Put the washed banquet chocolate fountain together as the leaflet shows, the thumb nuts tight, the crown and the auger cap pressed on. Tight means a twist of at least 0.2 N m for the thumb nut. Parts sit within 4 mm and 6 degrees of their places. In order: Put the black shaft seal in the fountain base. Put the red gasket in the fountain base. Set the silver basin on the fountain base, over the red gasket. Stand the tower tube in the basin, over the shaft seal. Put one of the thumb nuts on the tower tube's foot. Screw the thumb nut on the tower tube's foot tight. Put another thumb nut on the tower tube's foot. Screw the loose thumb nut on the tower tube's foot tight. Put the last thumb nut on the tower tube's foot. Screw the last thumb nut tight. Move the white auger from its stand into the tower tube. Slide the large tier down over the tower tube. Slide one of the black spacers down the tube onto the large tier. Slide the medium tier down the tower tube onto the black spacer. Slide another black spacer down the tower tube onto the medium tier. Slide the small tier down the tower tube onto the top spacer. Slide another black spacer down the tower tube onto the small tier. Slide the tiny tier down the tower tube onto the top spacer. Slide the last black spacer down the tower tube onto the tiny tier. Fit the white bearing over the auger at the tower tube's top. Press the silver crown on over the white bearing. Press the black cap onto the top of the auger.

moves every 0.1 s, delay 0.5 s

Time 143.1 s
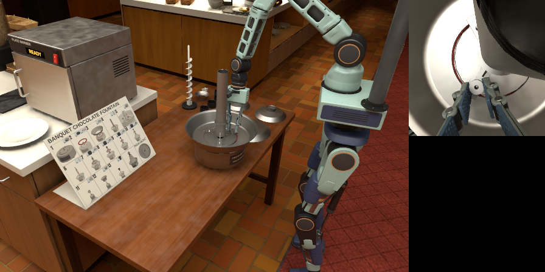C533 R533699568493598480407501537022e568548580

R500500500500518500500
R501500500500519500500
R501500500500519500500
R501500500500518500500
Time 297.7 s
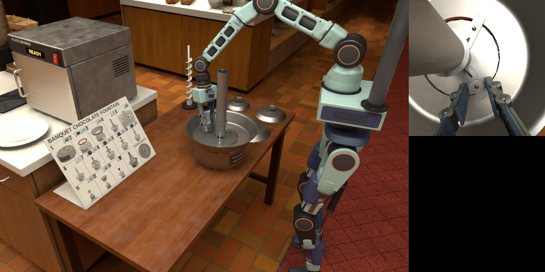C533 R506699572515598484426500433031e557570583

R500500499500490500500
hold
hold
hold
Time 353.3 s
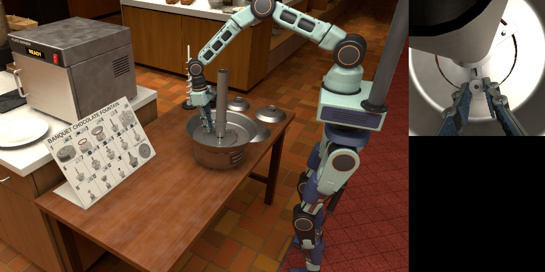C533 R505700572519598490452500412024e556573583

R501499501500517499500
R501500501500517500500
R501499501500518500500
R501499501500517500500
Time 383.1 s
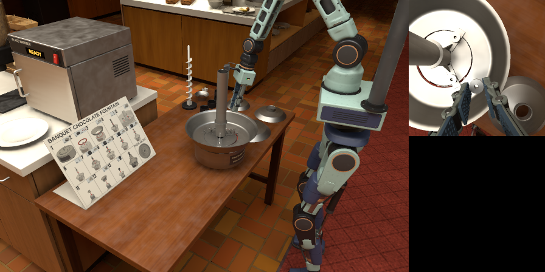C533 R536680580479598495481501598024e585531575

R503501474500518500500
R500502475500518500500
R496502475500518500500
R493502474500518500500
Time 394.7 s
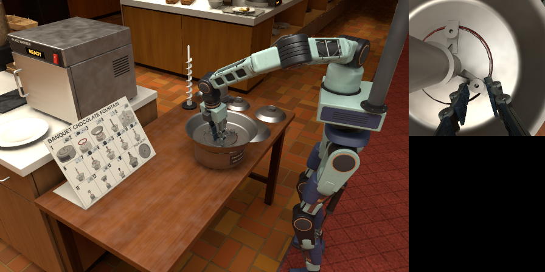C533 R514698546514598516574500433031e567585491

R502500500500466500500
R501500501500467500500
R501500501500467500500e500477512
R502499500500466500500
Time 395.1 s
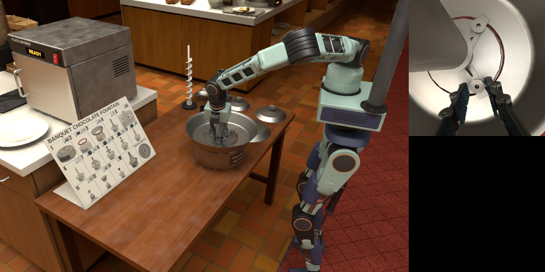C533 R515699545505598521597500478031e571579489

R502499500500469500500
R501500501500476500500
R501500501500485500500
R500500500500493500500
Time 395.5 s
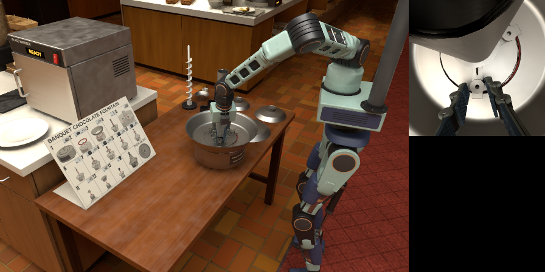C533 R515699545494598520596500528031e571569493

hold
hold
hold
R500500500500500500485
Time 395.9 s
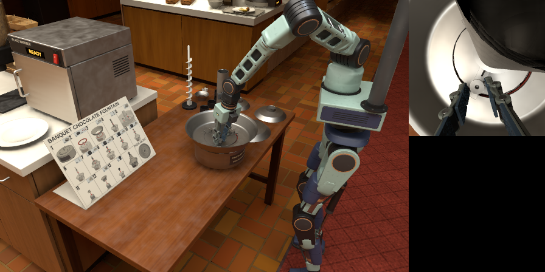C533 R516698545486598517579501561031e569560502

hold
hold
hold
hold
hold
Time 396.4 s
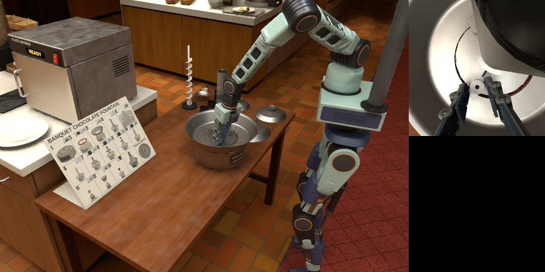C533 R516698545486598517578501562031e569560502

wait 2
R499500499500508500500
R499500498500517500500
R499500498500525500500
R498500498500531501500
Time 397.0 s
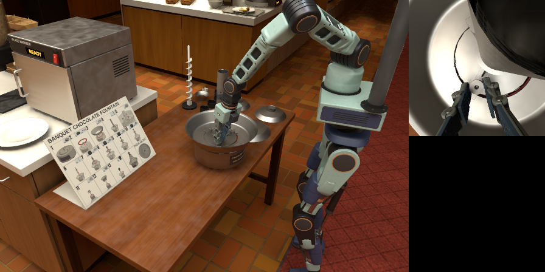C533 R516698545486598517578500562024e569560502

R498500499500533501500e505527478
R498500499500533501500
R498500499500534501500
R498500499500534501500
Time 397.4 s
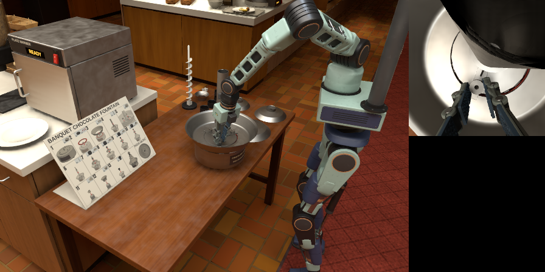C533 R516698545491598519591500543024e571566495

R498500499500534501500
R497500500500534501500e494518500
R497500500500534501500
R497500500500533501500
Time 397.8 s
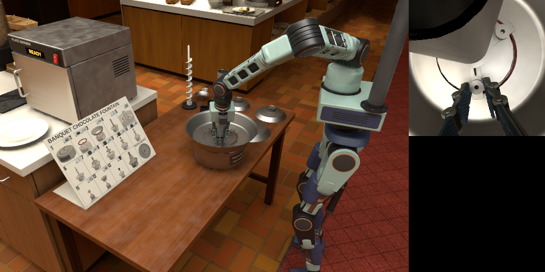C533 R515698545502598521600499493024e571577489

R498500500500527501500
R498500499500520501500
R498500499501511501500
hold
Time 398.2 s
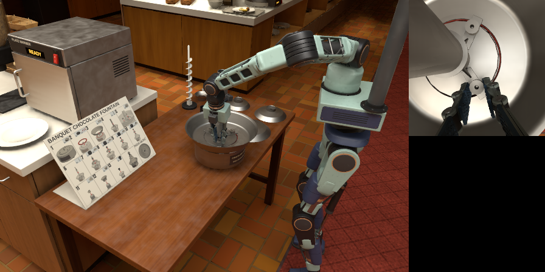C533 R515698546513598518583499444024e568585489

hold
R500500500500500500500
hold
hold
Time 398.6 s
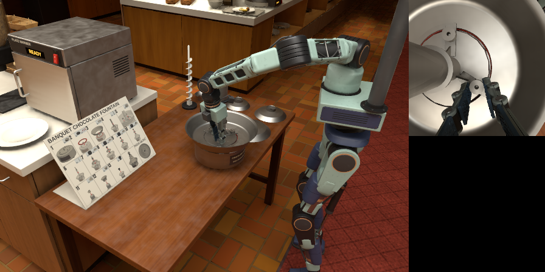C533 R515699546517597514562500422024e565587492

hold
R500500500500500500515
R500500500500500500507
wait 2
R500500500500499500500
R500500500499493501500
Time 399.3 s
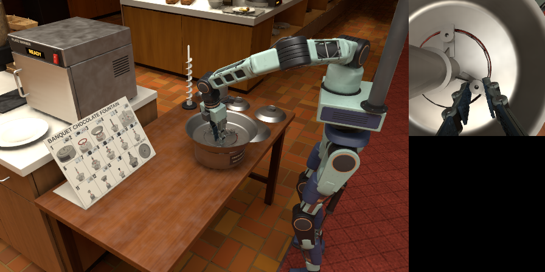C533 R515699546518597514562500421024e565587492

R500499499499486501500
R500499499500477500500
R500499499500470500500
R501500499500466500500e511488492
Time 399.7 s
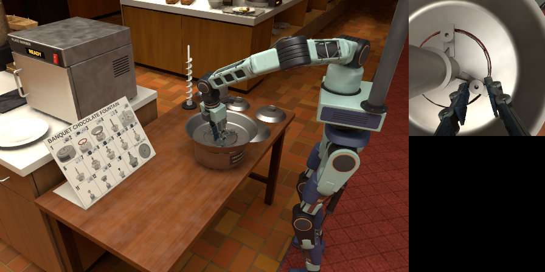C533 R515699546517597514562500422031e565587492

R502500499500466500500
R502500499500466500500
R502500500500467500500
R502500500500467500500
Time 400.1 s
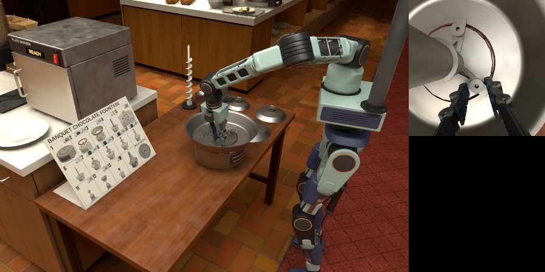C533 R515698546512598518584500445031e568583490

R501500500500466500500e503479509
R501500501500466500500
R502500501500466500500
R501499501500472500500
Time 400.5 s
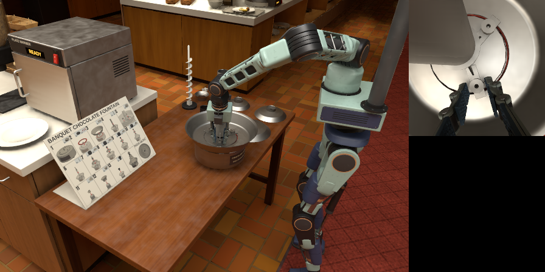C533 R515698545501598521600500494031e571576489

R501499500500478500500
R500500500500487500500
hold
R500500500
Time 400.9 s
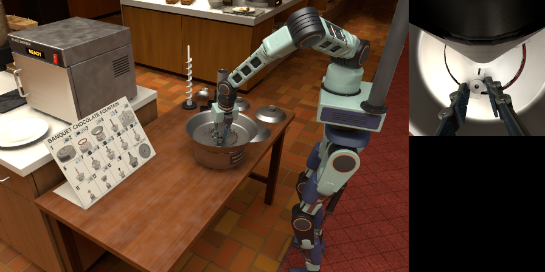C533 R516699545490598519590500544031e571565496

R500500500500500500500
R500500500
R500500500500500500485
hold
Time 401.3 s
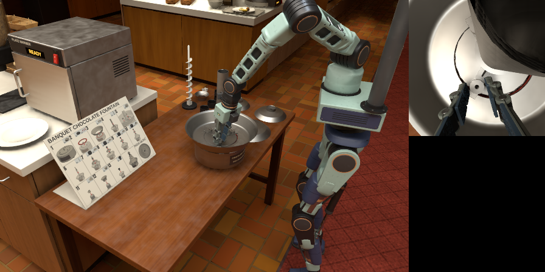C533 R516698545486598517578500562031e569560503

hold
hold
hold
hold
R500500499500508500500
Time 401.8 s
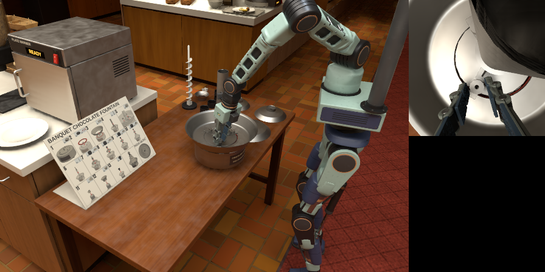C533 R516698545486598517578500562026e569560503

R499500499500517500500
R499500499500525500500
R498500499500530501500
R498500499500533501500e504527477
R498500499500534501500
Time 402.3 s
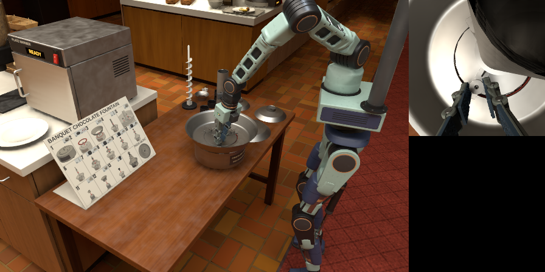C533 R517698545487598517579500561024e570561501

R498500499501534501500
R498500500501534501500
R498500500500533501500
R498500500500534501500e493516502
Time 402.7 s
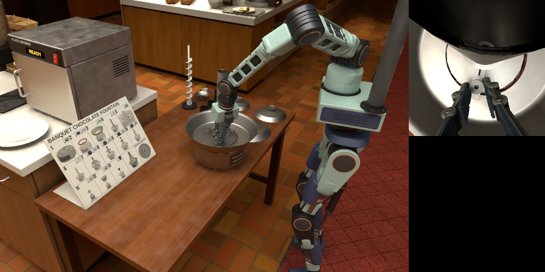C533 R516698545495598520597500525024e572572491

R498500500500534501500
R498500500500532501500
R498500500500527501500
R498500500500521501500e495508503
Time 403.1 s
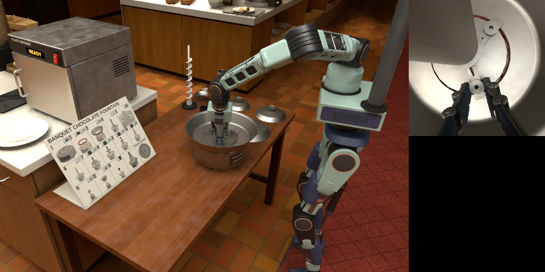C533 R515698545506598521597499474024e570581489

R499500500501511501500
R499500500501503501500
hold
hold
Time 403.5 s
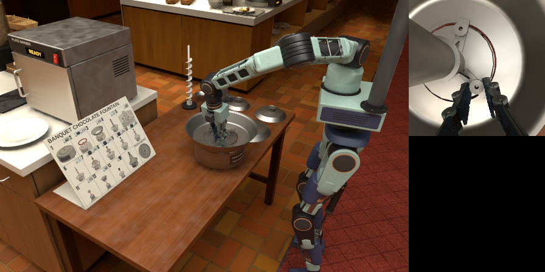C533 R515698546516598515573499431024e566586491

R499500500500499501514
R499500500500499501507
hold
R501500500500500500500
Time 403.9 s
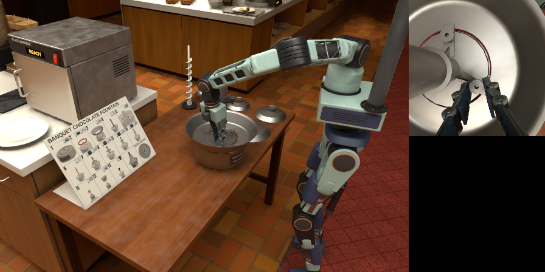C533 R515698546517598514562500421024e565588491

R501500500500496500500
R501500500500488500500
R501500500500479500500
R501500499500472500500
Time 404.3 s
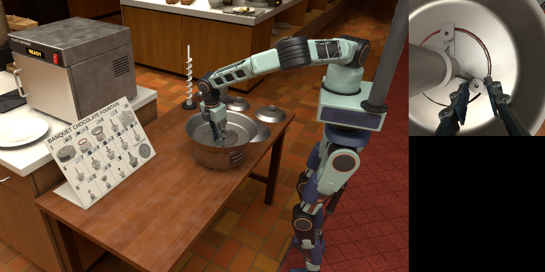C533 R514698546516598514562501422031e566588491

R501500499500468500500
R501500499500466500500e510487494
R502500500500466500500
R502500500500466500500
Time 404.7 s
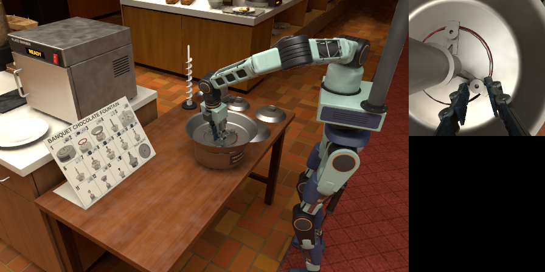C533 R515698546514598516575500433031e567586490

R501500500500466500500
R502500500500466500500
R502499501500466500500e501477512
R502499501500466500500
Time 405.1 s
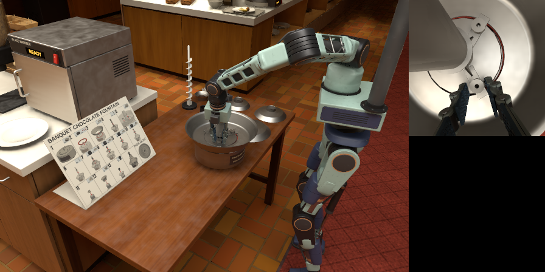C533 R515699545504598521597501477031e571580488

R501500500500470500500
R501500501500476500500
R501500501500484500500
hold
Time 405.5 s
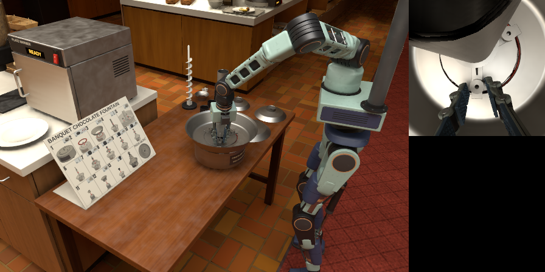C533 R516698545493598520596501529031e572569492

hold
hold
R500500500500500499485
hold
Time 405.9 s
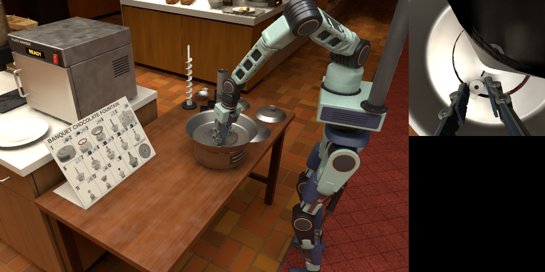C533 R517698545486598517579501561031e570560502

hold
hold
hold
hold
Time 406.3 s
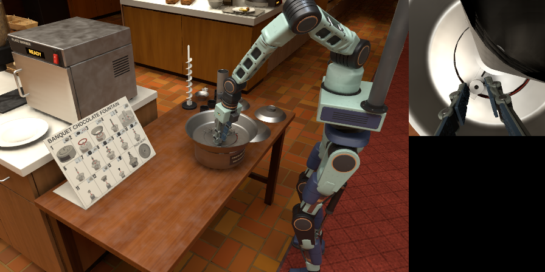C533 R517698545487598516579501562031e570560502

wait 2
R500500500500508500500
R499500500500517500500
R499500499501525501500
R499500499501530501500
R498500499500533501500
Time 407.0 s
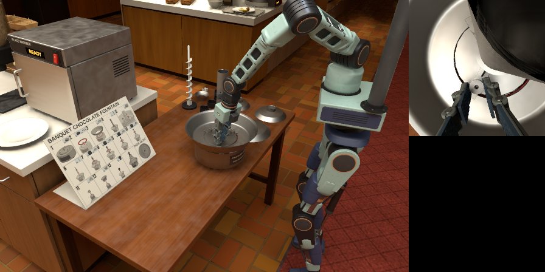C533 R517698545487598516579500562024e570561502

R498500500500534501500
R498500500500534501500e499525489
R498500500500534501500
R498500500501534501500
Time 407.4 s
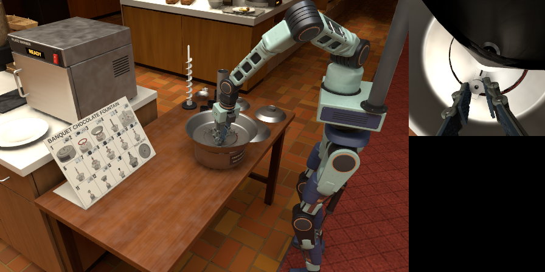C533 R516698545492598520593500537024e572569492

R498500500501534501500
R498500501500533501500
R498500501500532501500e491512505
R498500501501527501500
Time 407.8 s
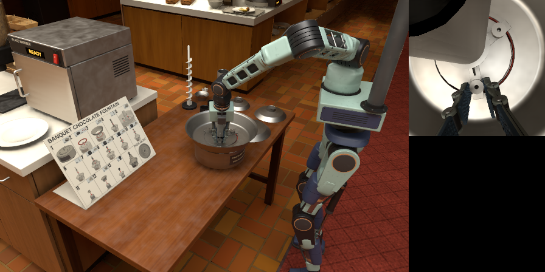C533 R515698545503598521599499486024e571580488

R498500501501521501500
R499500500500511501500
R499500500
hold
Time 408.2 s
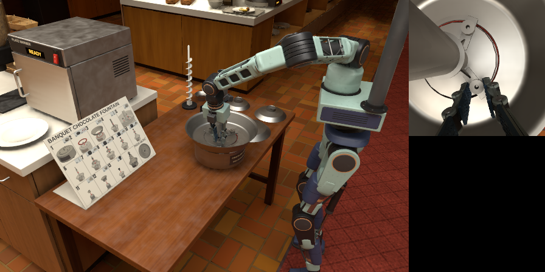C533 R515698546513598517580499440024e567586490

hold
R499500500500499501514
R499500500500499501507
hold
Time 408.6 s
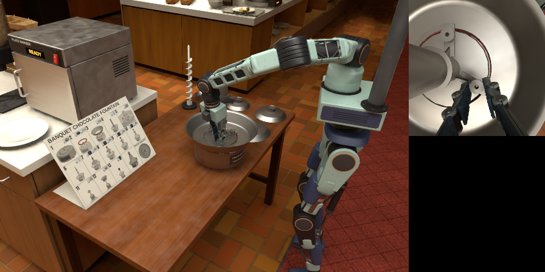C533 R515698546517598513562500421024e565587492

hold
R500500500500496500500
R501500499500489500500
R501500499501479500500
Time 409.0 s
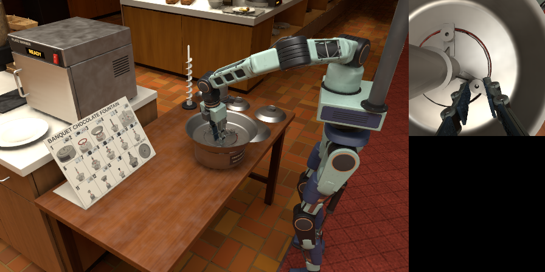C533 R514698546516598513562500422033e565587492

R501500499501471500500e510494491
R501499499500468500500
R502499499500467500500
R502500500500466500500
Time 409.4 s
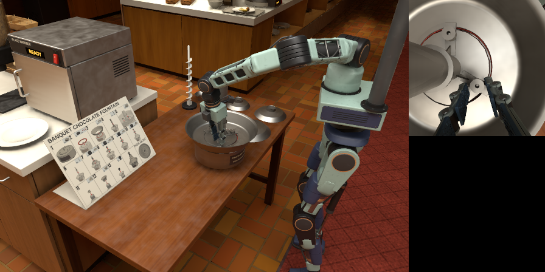C533 R514698546515598514568500426031e566586491

R502500500500466500500e507484500
R502500500500466500500
R502500500500466500500
R501500500500466500500
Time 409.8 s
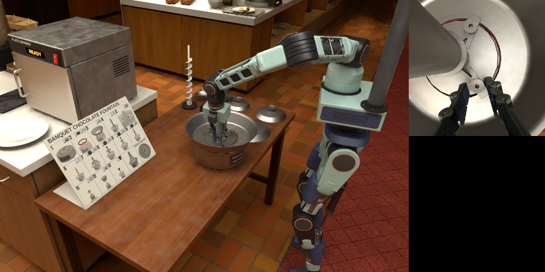C533 R515698545507598520594501465031e570581488

R501500500500466500500
R501500500501470500500
R501499501501476500500e496482519
R501500501500484499500
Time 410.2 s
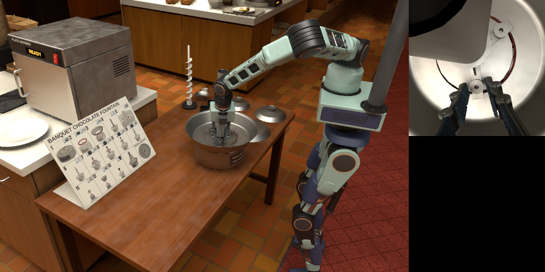C533 R516698545496598521599501516031e572573490

hold
R500500500500498500500
hold
hold
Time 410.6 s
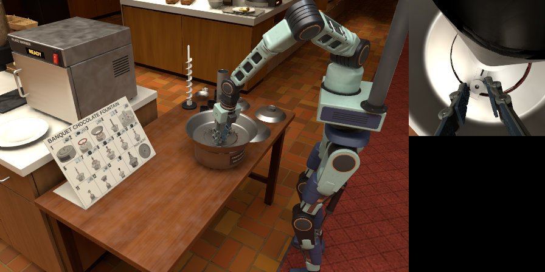C533 R516698545487598518582501557031e571562499

R500500500
R500500500500501500485
hold
hold
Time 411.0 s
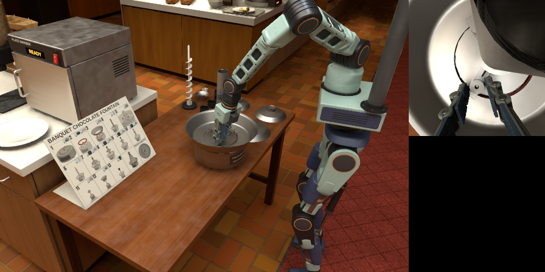C533 R517698545486598517578500562031e570561501

hold
hold
hold
R500500499500507500500
R499500499500516500500
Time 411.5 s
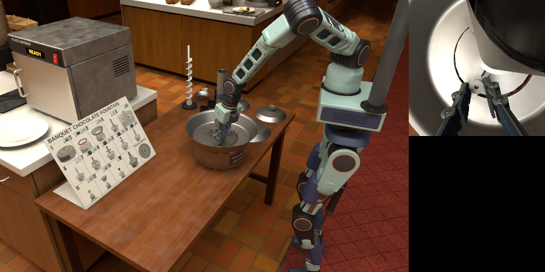C533 R517698545486598517579500562024e570561501

R499500499500525500500
R499500499500531500500
R498500500500534501500
R498500500500534501500e501526485
R498500500500533501500
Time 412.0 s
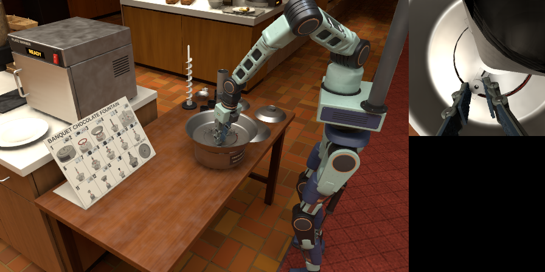C533 R516698545488598518583500555024e571564497

R498500500501534501500
R498500500501534501500
R498500501500533501500
R498500501500534501500e492514504
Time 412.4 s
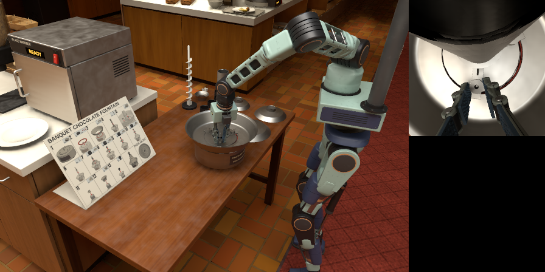C533 R516698545498598521599499512024e572575489

R498500501501533501500
R499500501501527501500
R499500501500520501500
R499500501500511501500
